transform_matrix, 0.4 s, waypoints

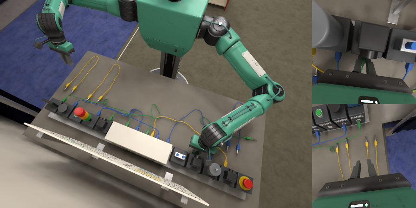R 472 -444 191, 25 1 -97, 0 -100 -1, 21. L 640 364 60, 25 0 -97, 0 -100 0, 14. Base. Camera 784 187 819, -38 -13 -91, -37 93 2
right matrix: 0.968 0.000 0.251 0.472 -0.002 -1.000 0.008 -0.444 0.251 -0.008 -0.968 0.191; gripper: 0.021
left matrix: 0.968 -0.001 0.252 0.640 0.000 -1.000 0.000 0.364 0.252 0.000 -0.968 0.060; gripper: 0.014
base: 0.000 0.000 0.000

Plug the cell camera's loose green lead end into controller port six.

right matrix: 0.968 0.000 0.252 0.472 -0.002 -1.000 0.007 -0.444 0.252 -0.007 -0.968 0.191
left matrix: 0.968 0.000 0.251 0.639 0.000 -1.000 0.000 0.365 0.251 0.000 -0.968 0.060; gripper: 0.029
